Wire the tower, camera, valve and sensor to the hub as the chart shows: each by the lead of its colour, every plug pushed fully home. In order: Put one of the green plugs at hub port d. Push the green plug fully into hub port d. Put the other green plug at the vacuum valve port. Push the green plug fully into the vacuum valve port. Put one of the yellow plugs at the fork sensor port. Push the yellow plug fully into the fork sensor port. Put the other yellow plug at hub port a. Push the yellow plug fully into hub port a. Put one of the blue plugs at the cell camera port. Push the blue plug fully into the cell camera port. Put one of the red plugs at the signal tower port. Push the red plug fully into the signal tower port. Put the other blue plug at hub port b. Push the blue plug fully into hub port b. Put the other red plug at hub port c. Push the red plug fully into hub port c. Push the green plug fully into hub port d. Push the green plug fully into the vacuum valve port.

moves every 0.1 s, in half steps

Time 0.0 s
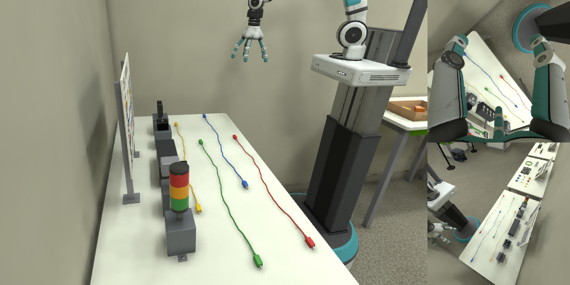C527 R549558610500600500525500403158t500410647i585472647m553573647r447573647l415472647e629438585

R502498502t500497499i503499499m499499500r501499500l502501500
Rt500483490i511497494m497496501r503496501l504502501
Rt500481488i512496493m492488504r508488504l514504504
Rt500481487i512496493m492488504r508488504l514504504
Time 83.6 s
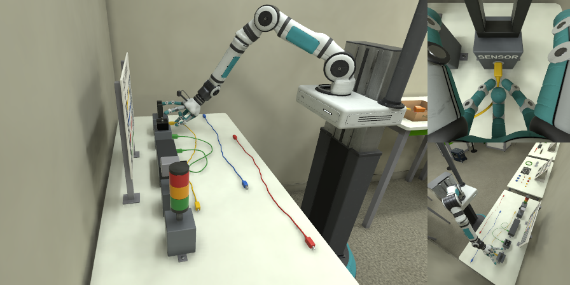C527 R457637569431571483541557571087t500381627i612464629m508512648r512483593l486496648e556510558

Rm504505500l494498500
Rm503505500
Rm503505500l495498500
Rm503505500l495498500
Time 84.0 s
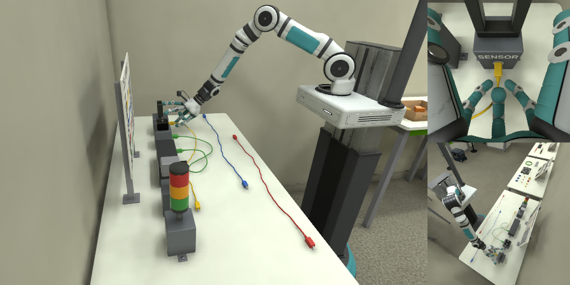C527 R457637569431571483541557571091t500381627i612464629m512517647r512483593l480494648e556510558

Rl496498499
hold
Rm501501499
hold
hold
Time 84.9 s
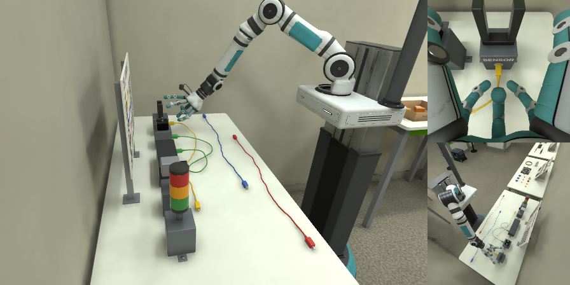C527 R460627569430569484541558571094t500381627i612464629m514520646r512483593l477492647e560503557

R541446485500500498500
R555460469500498496500
R561472451497494494500
R559480439497490494500
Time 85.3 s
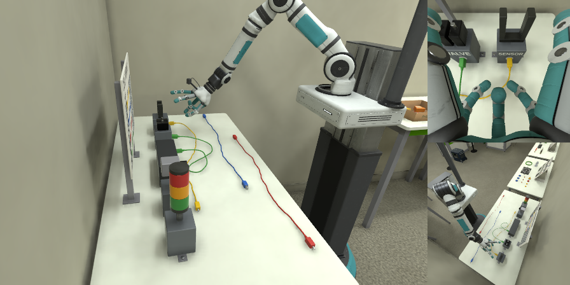C527 R471619562433571481540557571094t500381627i612464629m514520646r512483593l477492647e567492554

R557484433497488494500
R556486429497488494500
R554490427497486492500
R550492424497486494500
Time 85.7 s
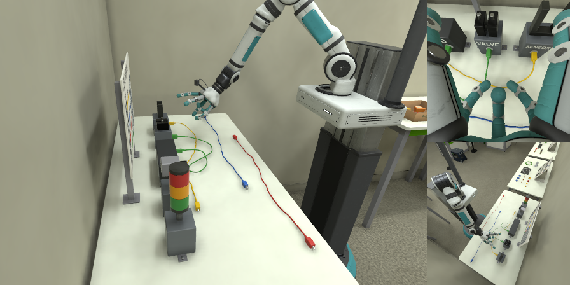C527 R483617546438574474536556574094t500381627i612464629m514520646r512483593l477492647e572484548

R545496422498484496500
R541498419498482496500
R537498419498480496500
R533498418498480496500
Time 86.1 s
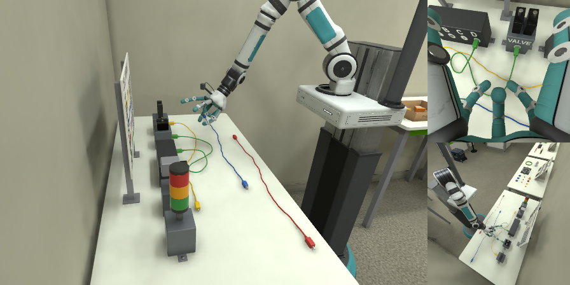C527 R491617528444575466528556578094t500381627i612464629m514520646r512483593l477492647e575481541

R531500418498478496500
R529500416498478498500
R531502416498478498500
R530504414498478500500
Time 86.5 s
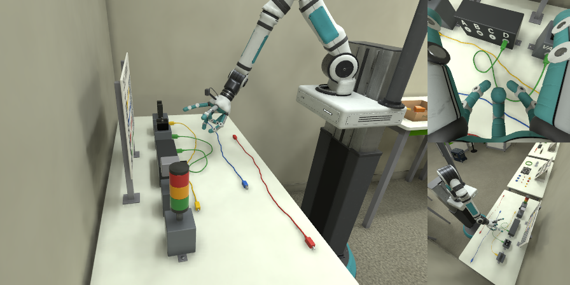C527 R498617510451576456516557581094t500381627i612464629m514520646r512483593l477492647e575480535

R528506414498476500500
R526506414498476498500
R527504416498476498500
R527506416496476500500
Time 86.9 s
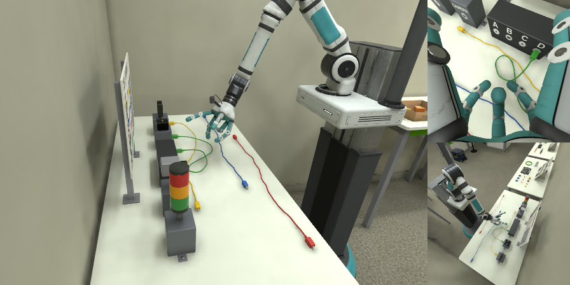C527 R503619491460575448502557582094t500381627i612464629m514520646r512483593l477492647e574480527

R525508417496476502500
R523512417498476500500
R519520419498478500500
R513530422498478500500
